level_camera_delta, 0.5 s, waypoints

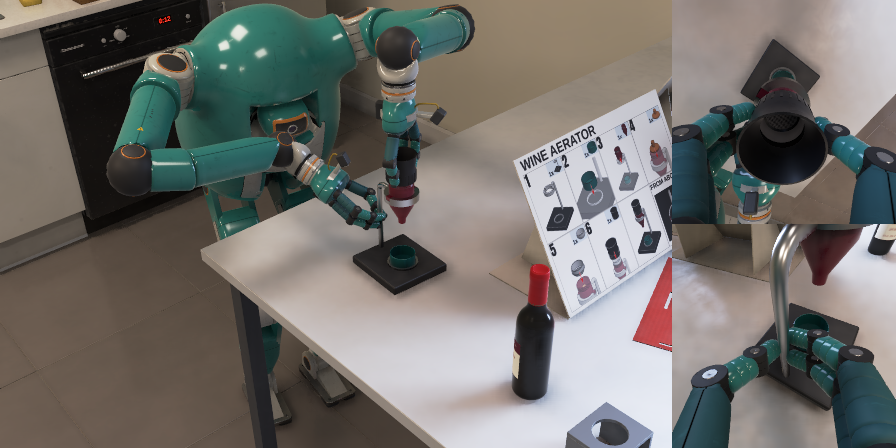R 31 890 1405, 79 50 -35, -40 0 -92, 3, tips 0 -11 145, 12 10 146, -12 9 146. L 75 754 1343, 0 100 -1, -39 -1 -92, 49, tips 0 33 145, 12 -33 146, -12 -33 146. Base. Camera 979, -3 54 84, 100 6 0

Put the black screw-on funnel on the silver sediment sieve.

R500500500501500499497t500512495i500490495m500490496 L500503500500543500486t500488497i500509499m500509499 B500500500
